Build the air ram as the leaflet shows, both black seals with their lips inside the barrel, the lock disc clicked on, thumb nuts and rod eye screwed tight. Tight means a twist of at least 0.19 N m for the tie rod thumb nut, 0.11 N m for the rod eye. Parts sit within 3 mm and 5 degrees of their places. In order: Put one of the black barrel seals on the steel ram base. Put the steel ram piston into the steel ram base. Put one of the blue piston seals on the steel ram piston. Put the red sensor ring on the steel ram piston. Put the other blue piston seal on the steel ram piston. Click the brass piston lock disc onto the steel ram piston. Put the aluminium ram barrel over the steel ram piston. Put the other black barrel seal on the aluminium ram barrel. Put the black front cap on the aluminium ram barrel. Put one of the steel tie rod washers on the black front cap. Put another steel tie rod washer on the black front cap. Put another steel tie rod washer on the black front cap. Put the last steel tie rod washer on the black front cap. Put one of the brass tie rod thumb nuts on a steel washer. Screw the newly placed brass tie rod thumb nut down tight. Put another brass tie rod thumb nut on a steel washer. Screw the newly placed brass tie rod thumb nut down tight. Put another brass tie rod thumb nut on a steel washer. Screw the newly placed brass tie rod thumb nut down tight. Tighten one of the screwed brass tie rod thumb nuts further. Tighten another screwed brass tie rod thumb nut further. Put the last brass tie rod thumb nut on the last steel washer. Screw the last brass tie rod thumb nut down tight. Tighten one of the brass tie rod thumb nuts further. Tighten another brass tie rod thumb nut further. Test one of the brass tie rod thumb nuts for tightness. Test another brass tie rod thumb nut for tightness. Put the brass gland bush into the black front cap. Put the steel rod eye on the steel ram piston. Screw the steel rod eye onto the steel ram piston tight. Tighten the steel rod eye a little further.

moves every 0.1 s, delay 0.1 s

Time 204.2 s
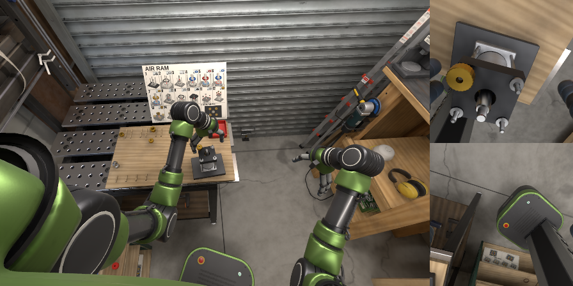C557 R586670324500600500546500411126t500425646i512574647m488574647e561656239 L492675361500600500593500536109t500564646i512437646m488437647e454655279

L517499492
L509499505
L501500513
L495500517
L494499519i500504501
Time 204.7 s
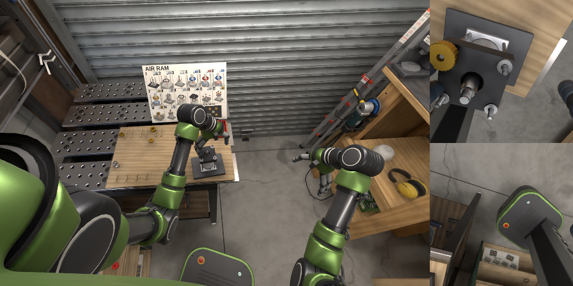C557 R586670324500600500546500411126t500425646i512574647m488574647e561656240 L496676360500600499593501536112t500564646i512432645m488437647e455655279

L493499519i500508502
L493499518i500510503
L495498519i500510503
L497498520i500505502
L497498519i500499500m500509502
